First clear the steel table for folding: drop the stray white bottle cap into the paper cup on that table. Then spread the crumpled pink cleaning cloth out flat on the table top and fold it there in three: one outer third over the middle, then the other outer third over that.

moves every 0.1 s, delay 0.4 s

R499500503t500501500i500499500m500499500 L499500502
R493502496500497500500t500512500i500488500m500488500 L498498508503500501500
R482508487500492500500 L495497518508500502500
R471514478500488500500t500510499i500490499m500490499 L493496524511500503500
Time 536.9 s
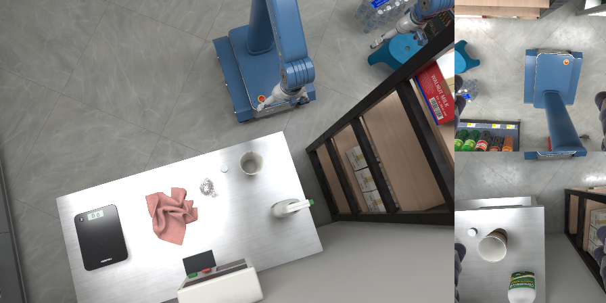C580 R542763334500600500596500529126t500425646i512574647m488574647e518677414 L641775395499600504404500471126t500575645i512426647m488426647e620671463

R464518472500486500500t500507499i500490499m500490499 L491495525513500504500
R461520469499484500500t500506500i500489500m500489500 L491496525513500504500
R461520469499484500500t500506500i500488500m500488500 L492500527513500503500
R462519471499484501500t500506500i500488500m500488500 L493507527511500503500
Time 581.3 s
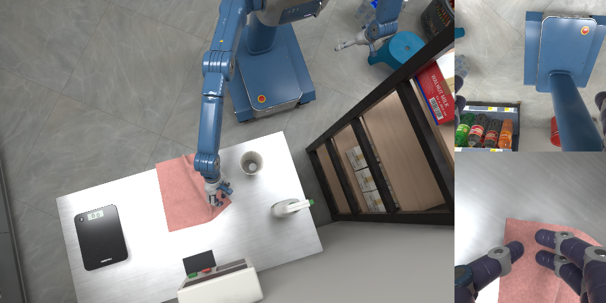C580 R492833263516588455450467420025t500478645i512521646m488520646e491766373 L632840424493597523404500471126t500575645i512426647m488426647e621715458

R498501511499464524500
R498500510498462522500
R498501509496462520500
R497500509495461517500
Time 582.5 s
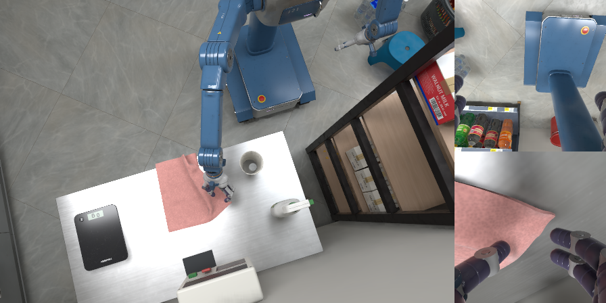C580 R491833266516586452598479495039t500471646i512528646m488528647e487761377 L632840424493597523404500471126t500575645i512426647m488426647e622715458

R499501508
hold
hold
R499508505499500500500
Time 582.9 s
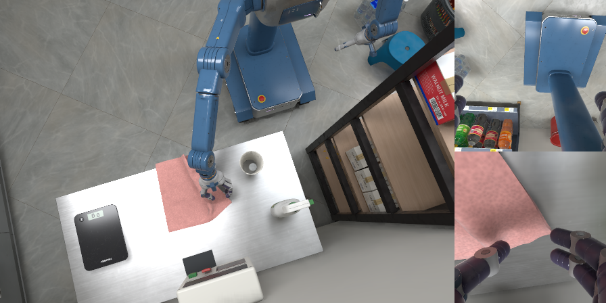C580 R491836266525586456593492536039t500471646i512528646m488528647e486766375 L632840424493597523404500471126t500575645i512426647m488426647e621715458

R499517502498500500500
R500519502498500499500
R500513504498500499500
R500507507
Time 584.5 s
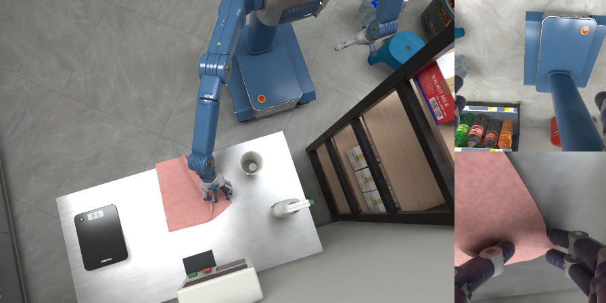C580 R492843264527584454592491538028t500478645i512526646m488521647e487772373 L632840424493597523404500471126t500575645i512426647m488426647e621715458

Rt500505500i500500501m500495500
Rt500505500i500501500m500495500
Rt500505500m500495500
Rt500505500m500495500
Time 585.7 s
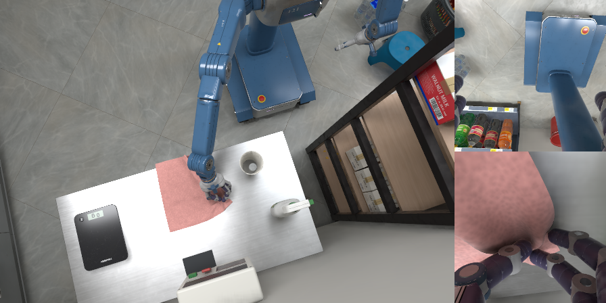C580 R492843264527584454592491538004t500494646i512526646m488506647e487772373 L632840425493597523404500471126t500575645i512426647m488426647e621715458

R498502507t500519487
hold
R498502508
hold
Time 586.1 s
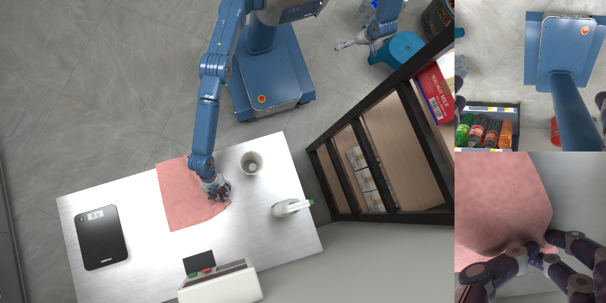C580 R492843264527585454592491538000t500502643i512518645m488502646e487772373 L632840425493597523404500471126t500575645i512426647m488426647e621715458

hold
R497487506499503512500
R495474504498505523500
R491467499495506525500
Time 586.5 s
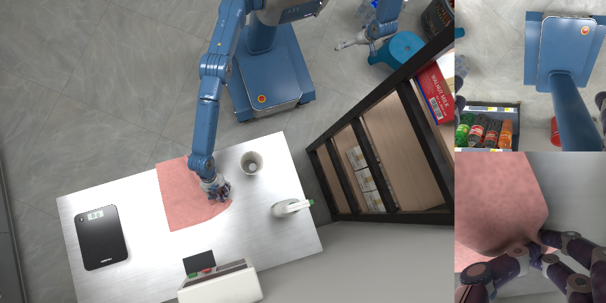C580 R492843264527584454592491538000t500503643i512518644m488501646e487772373 L632840425493597523404500471126t500575645i512426647m488426647e621715458

R485469495492506522500
R476479490489504515500t500519487
R470492487488502508500
R470504487487502505500
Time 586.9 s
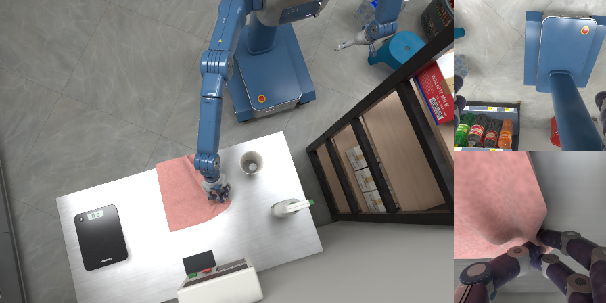C580 R491837263508587451593511535000t500503643i512517644m488501646e491763375 L632840424493597524404500471126t500575645i512426647m488426647e621715458

R476510490488502504500
R482513495490501504500
R487512499492501503500
R493507503495501502500t500517489i500488496m500483491
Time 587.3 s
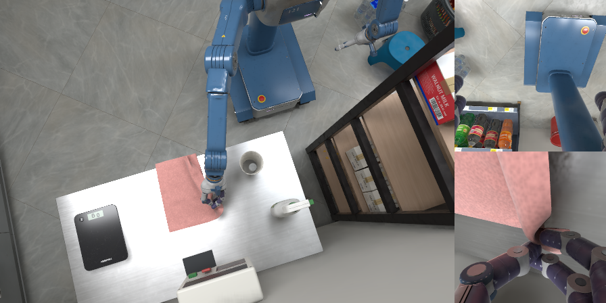C580 R481830256491578438591532527000t500503643i512517644m488501646e490764374 L632840424493597523404500471126t500575645i512426647m488426647e621715458

R497502506t500512493i500492498m500488494
Rt500507497i500497500m500492497
R499498509
Rt500508496i500496499m500491496
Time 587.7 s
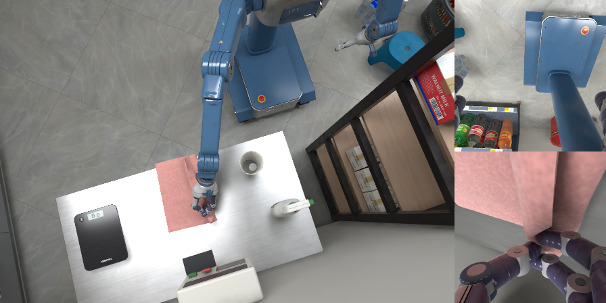C580 R474836250487569429590539522000t500503643i512517644m488501646e489770373 L632840424493597523404500471126t500575645i512426647m488426647e621715458

Rm500489495
hold
hold
R491499509499507495500
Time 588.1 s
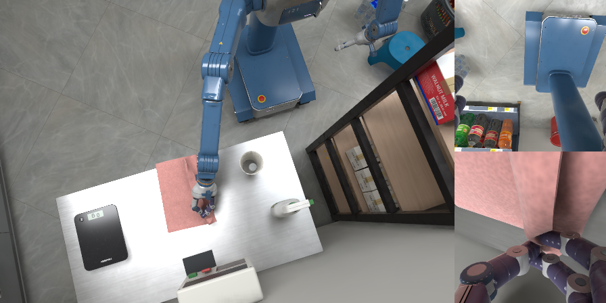C580 R474837250487568428589539521000t500502644i512517645m488502647e489770373 L632840424493597523404500471126t500575645i512426647m488426647e621715458

R485500509498512490500
R487500509498510493500
R494499509499504498500
Rt500509495
hold
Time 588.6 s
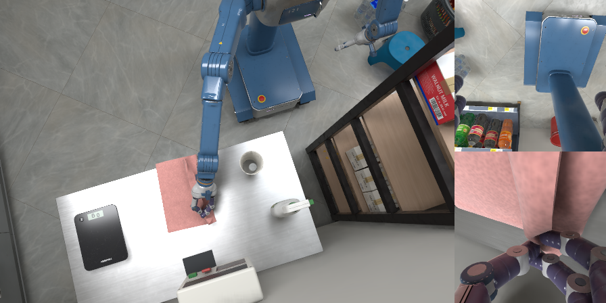C580 R472837250486568428592535515000t500502644i512517645m488502647e488771373 L632840424493597523404500471126t500575645i512426647m488426647e621715458

hold
hold
Rt500505497i500497499m500493496
Rt500491500i500502500m500506499
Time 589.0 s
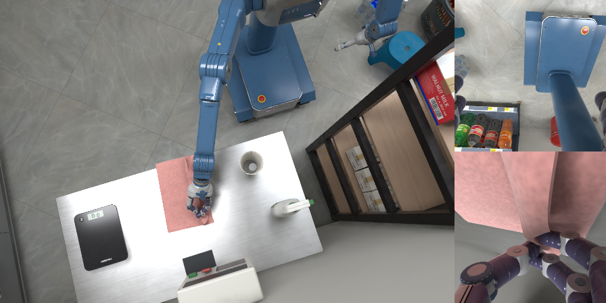C580 R470837250486568428595531510000t500502644i512517645m488502647e487771373 L632840424493597523404500471126t500575645i512426647m488426647e621715458

Rt500478502i500509501m500519500
Rt500474502i500511501m500524500
Rt500476502i500509501m500521501
Rt500487500m500512500
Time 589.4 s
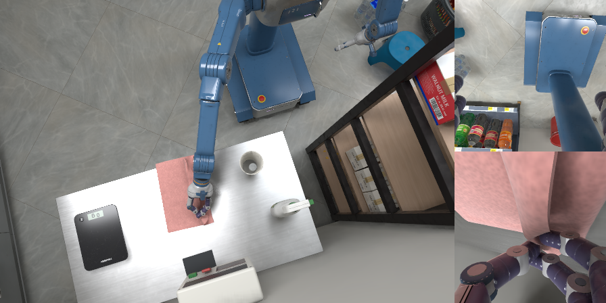C580 R470837250486568428595531510000t500500643i512517645m488503646e487771373 L632840424493597523404500471126t500575645i512426647m488426647e621715458

hold
hold
hold
hold
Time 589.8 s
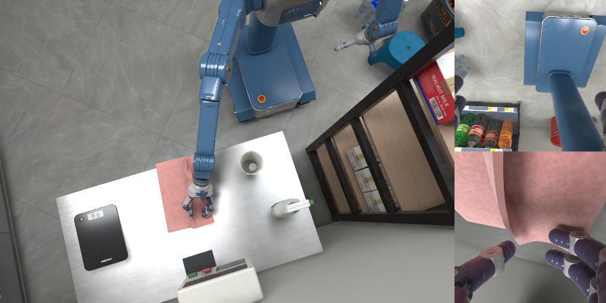C580 R470837250486568428595531510037t500473646i512527646m488526647e487771373 L632840424493597523404500471126t500575645i512426647m488426647e621715458

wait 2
R497488517504506496500t500502500i500498500m500498500
R496479525509511492500t500512500i500489500m500488500
R494483533512515488500
R493495537514518486500t500512500i500489500m500488500
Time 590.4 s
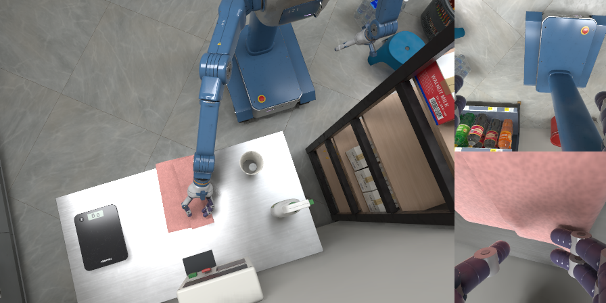C580 R470837250486568428595531510040t500471645i512528646m488528646e487771373 L632840424493597523404500471126t500575645i512426647m488426647e621715458

R492501538516519485500t500503499i500498499m500498499
R492505537516518485500t500511496i500492497m500492497
R495513530511513489500t500503500i500496500m500497500
R497520521507508494500i500498501
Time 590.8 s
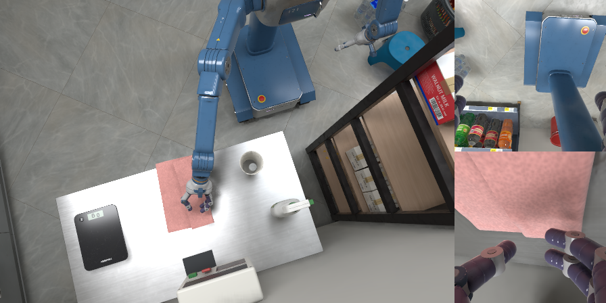C580 R469832258485579440599517498020t500481645i512519646m488518647e486765375 L632840424493597523404500471126t500575645i512426647m488426647e621715458

R498518513i500499502
R499515510t500506498i500496499m500495499
R499508509t500499500i500501500m500500501
Rt500498501i500500501m500500501
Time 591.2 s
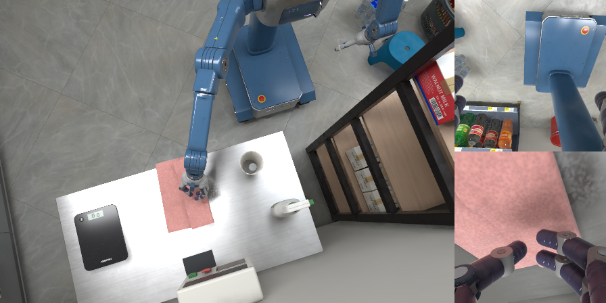C580 R466837268490591459598501479007t500489644i512513645m488512646e484768375 L632840424493597523404500471126t500575645i512426647m488426647e621715458

Rm500502501
Rm500501500
R501500510
R512500512502499500500
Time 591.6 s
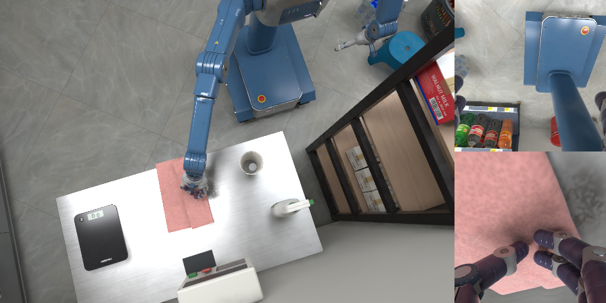C580 R466842268491592461597500477005t500489644i512511645m488511646e485771374 L632840424493597523404500471126t500575645i512426647m488426647e621715458

R523500513504497499500i500502501
R530500514505496499500i500503501
R531501514505496499500
R532502514506496499500i500504501
